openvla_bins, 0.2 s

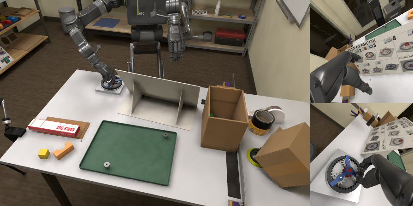R -283 -135 1335, -3 73 68, 95 24 -21, 16, tips 15 32 124, 24 62 125, 6 63 125, -10 40 59, -21 39 53. L 83 -257 1124, -2 74 68, -9 -67 73, 96, tips 15 12 123, 21 -106 124, 4 -106 125, -13 -107 122, -28 -104 102. Base. Camera 871, 2 -74 -67

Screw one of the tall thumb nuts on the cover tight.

128 127 128 126 179 177 3 128 126 129 128 129 129 127 129 129 128 129 127 128 129 128 128 128 128 128 128 128 255 128 128 128 128 128 128 128 128 128 128 128 128 128 128 128 128 128 128
